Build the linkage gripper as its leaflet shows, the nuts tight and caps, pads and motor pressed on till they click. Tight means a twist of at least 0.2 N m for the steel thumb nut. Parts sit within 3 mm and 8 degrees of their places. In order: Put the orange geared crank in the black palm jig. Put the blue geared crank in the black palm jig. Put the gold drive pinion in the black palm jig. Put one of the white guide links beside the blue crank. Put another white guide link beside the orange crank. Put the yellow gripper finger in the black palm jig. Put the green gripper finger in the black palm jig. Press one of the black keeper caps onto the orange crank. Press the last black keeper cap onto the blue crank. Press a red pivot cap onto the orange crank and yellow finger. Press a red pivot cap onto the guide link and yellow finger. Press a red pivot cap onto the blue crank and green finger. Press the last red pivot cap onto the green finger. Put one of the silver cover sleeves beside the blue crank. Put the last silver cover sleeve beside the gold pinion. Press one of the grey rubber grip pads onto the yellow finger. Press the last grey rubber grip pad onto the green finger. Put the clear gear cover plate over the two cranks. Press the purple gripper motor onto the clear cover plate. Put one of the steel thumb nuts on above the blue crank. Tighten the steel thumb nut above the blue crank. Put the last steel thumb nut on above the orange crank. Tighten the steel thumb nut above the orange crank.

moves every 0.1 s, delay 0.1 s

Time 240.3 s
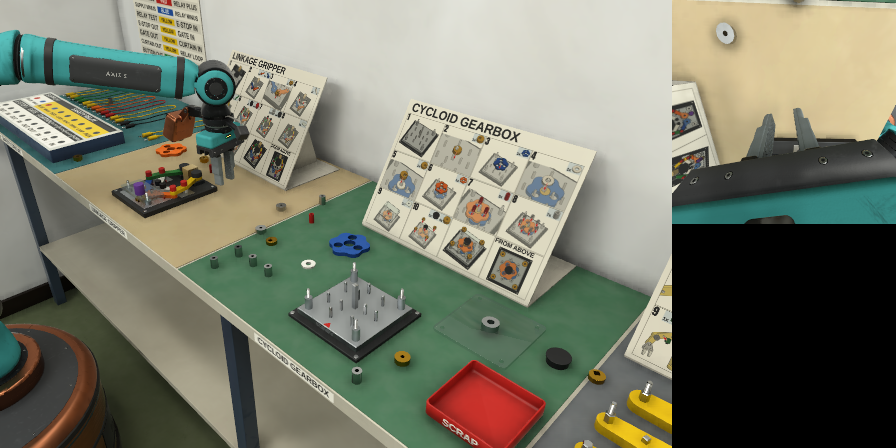C529 R435643554499600500448500415027

R557500494
R549502496
R542505496
R531509497
R521512498
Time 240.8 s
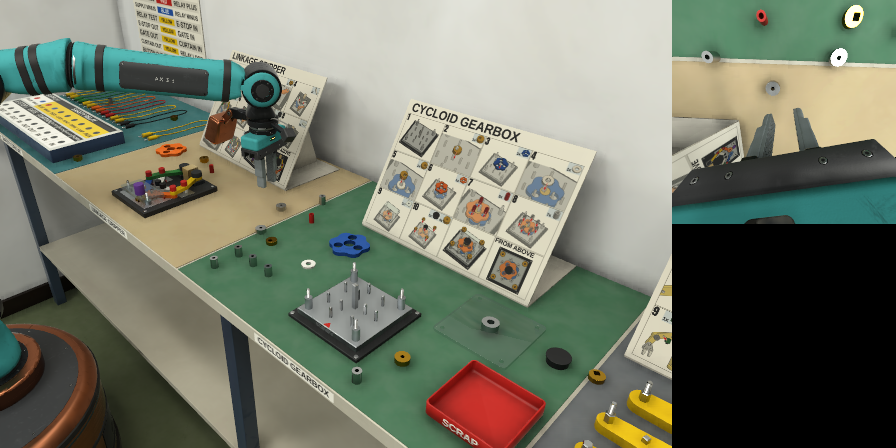C529 R457644552499600500448500415027

R511513499
R504511499
R501508499
R499505499
R499502500
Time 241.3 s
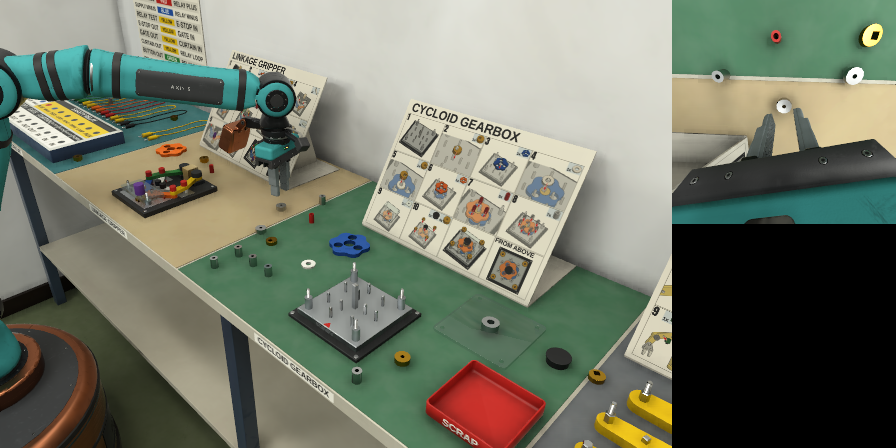C529 R461649552500600500448500415027

hold
hold
hold
R499505499500500500510
R499512499
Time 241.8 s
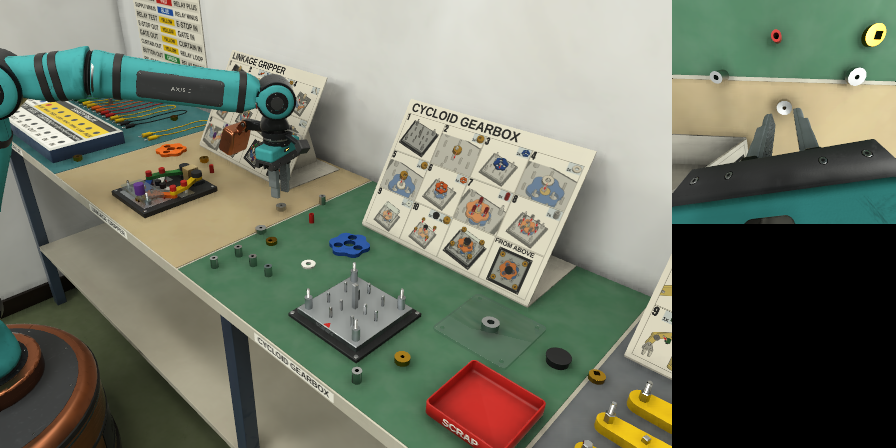C529 R461650552500600500448500415037

R500520499
R500522500
R499519500
R498514500
R498508499
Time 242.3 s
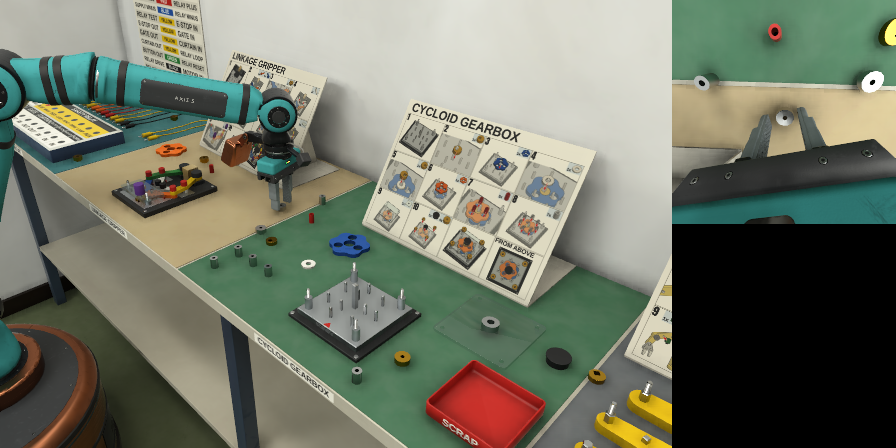C529 R462659552500600500448500415037

hold
R499501499
hold
hold
R499498500500500499463
hold
